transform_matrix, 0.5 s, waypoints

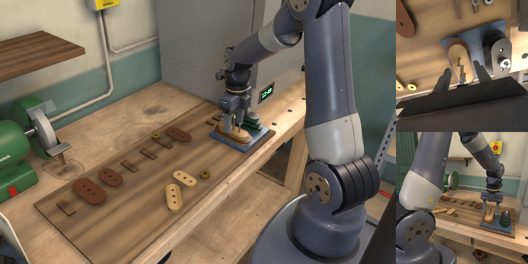R 437 -167 955, 0 0 -100, 1 -100 0, 56. Base. Camera -35 562 1536, 53 -62 -58, -76 -65 0
matrix: 1.000 0.006 -0.002 0.437 0.006 -1.000 0.002 -0.167 -0.002 -0.002 -1.000 0.955; gripper: 0.056
base: 0.000 0.000 0.000

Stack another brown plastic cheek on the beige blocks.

matrix: 1.000 0.006 -0.002 0.446 0.006 -1.000 0.002 -0.137 -0.002 -0.002 -1.000 1.025; gripper: 0.062
